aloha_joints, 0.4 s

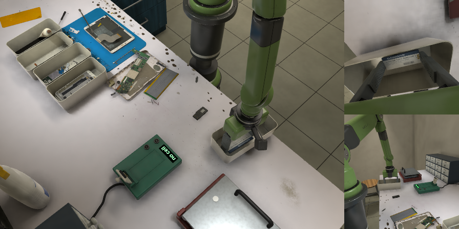R joints -59 55 107 -5 20 -27, 204 337 762, 0 0 -100, 99 -16 0, 87. Camera 590 506 1533, -33 -40 -85, -75 66 -2
[-1.028, 0.963, 1.872, -0.094, 0.357, -0.473, 0.84]

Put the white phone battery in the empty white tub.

[-1.027, 0.963, 1.872, -0.091, 0.356, -0.476, 0.99]
